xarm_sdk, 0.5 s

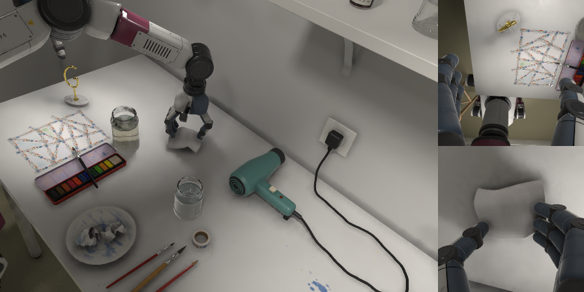R 744 -384 774, -4 4 -100, -59 81 5, 59, tips 0 -39 145, 23 38 147, 0 37 146, -23 38 147. L 527 -57 976, 0 0 -100, 0 -100 0, 126, tips 0 76 145, 23 -74 147, 0 -74 147, -23 -74 147. Camera 174 -947 1481, 58 45 -68, 69 -71 13
right.set_servo_cartesian([744.0, -383.5, 774.1, 177.0, -0.3, -144.1])
right.set_gripper_position(396)
right.move_thumb(0.0, -39.2, 144.8)
right.move_index(23.0, 37.7, 146.7)
right.move_middle(0.0, 37.3, 146.4)
right.move_ring(-23.0, 38.0, 146.9)
left.set_servo_cartesian([527.1, -56.8, 975.7, 179.9, 0.0, 0.0])
left.set_gripper_position(850)
left.move_thumb(0.0, 75.7, 144.9)
left.move_index(23.0, -74.1, 146.5)
left.move_middle(0.0, -74.1, 146.5)
left.move_ring(-23.0, -74.1, 146.5)

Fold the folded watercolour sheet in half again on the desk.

right.set_servo_cartesian([743.4, -384.3, 759.9, 177.0, -0.2, -143.7])
right.set_gripper_position(407)
right.move_thumb(0.0, -40.2, 145.1)
right.move_index(23.0, 37.7, 146.9)
right.move_middle(0.0, 37.6, 146.4)
right.move_ring(-23.0, 38.3, 147.2)
left.set_servo_cartesian([527.2, -57.1, 975.1, 179.9, 0.0, 0.0])
